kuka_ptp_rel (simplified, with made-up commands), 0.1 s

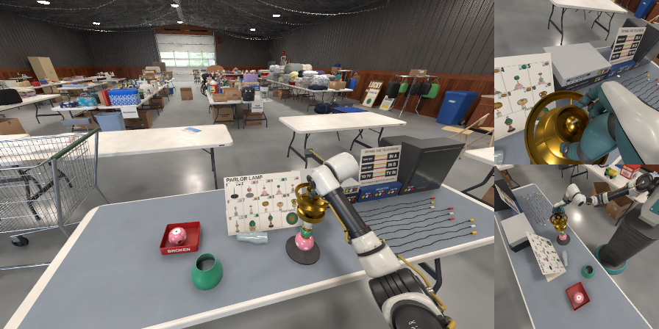R joints 28 46 98 22 -89 66, 527 -526 1092, 30 16 -94, 49 -87 0, 37, tips 15 12 124, 15 83 126, 6 45 63, -10 42 56, -22 41 51. Torso joints 399. Base. Camera 82 -42 1530, 81 -35 -47, -40 -92 0

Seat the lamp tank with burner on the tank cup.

PTP_REL {A1 0.00, A2 -0.14, A3 0.02, A4 -0.16, A5 -0.03, A6 -0.02}
GRIP(21.4)
